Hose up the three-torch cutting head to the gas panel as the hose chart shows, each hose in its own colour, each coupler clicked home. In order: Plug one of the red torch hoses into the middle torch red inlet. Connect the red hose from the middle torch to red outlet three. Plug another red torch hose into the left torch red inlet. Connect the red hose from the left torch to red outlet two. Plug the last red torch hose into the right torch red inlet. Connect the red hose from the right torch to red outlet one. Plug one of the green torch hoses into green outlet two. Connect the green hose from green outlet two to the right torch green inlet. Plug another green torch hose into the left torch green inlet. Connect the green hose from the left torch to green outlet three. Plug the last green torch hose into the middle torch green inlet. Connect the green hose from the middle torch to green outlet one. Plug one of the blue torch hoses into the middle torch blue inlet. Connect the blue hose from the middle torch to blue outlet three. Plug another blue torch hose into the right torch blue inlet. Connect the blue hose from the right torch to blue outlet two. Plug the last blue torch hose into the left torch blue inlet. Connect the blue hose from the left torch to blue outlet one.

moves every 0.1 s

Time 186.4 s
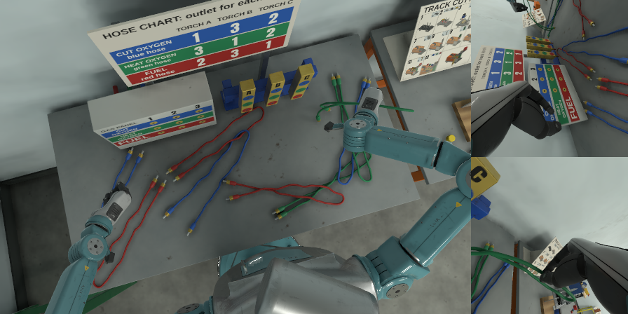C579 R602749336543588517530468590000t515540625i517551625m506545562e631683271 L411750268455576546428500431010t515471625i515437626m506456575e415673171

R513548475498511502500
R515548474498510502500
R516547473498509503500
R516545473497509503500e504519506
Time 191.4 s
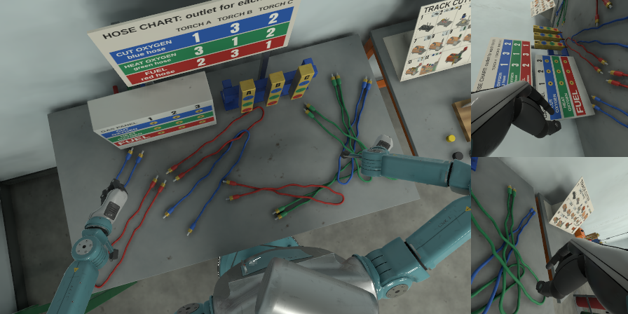C579 R618784304522596483557501582017t515524624i515569625m506544574e645692263 L408750271452572551435510425008t515469625i515437626m506456575e409686165

R487479511497465493500i500498501m500500501 L496515515511485498500e479561499
R487480512498465493500t499499501i499501501m500500501 L500518517507485498500e483555509
R488480511499465493500t500499500i500499500 L504521517503486497500
R488480510500465493500t501512497i502487496m500500498e505486482 L508524516500488496500
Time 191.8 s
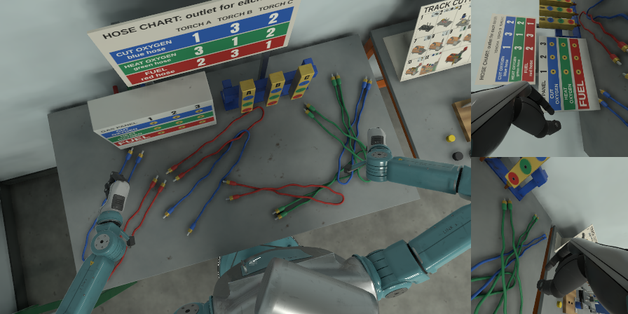C579 R612774310539592498503501600012t515527624i516565625m506544574e646686258 L406758278444568547455523414007t515469625i515437626m506456575e401710168

R487479510501465493500t500501500i500499500m499500500e504485481 L511527515497491496500
R487478510502465493500t500504499i500497499m500500499e504486479 L516531516494494495500
R488478510503465493500t501510498i501492498m500500498e504486478 L522533517492496494500
R490479510504466494500t500499501i499501501m500500501e502485478 L528534520490500494500
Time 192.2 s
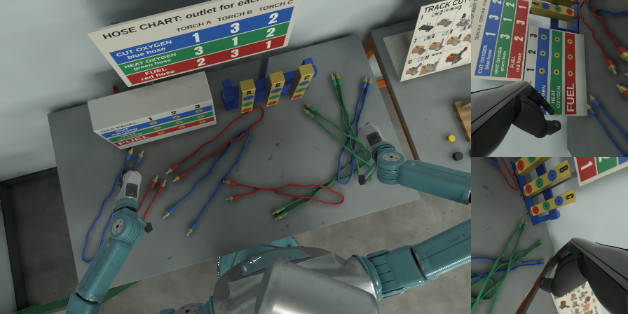C579 R608766314544588518460501591005t516532623i516560624m506544573e648680249 L411769283444574537465520408007t515469625i515437626m506456575e401734178

R491479511505466494500t500504499i500497499m500500499e500484478 L533532522488504494500
R492479511506465495500t499492502i498509502m500500502e497483479 L538531523487508494500
R493480511506465496500e495483482 L543528523487512494500
R495483508506466497500 L546522523488515494500
